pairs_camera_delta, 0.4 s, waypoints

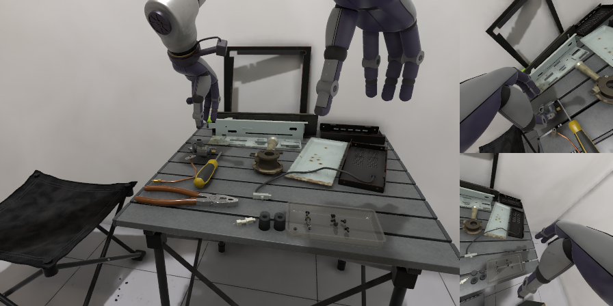R 158 -72 398, 1 91 41, 79 -25 56, 106, tips 16 -12 136, 28 115 137, 6 116 138, -18 116 134. L -58 -80 725, -2 94 35, -27 33 -90, 52, tips 17 -19 136, 26 -87 138, 6 -87 137, -11 -30 87. Camera 320, -1 -91 -40

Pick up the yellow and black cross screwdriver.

R: position x=+0 y=+0 z=+0 | L: position x=-5 y=+39 z=+21 rotation rx=-0.1 ry=+0.7 rz=+0.5 grip=+6 thumb thumb_x=+0 thumb_y=+5 thumb_z=+0 index index_x=+0 index_y=-1 index_z=+0 middle middle_x=+0 middle_y=-2 middle_z=+0 ring ring_x=+0 ring_y=-1 ring_z=+1
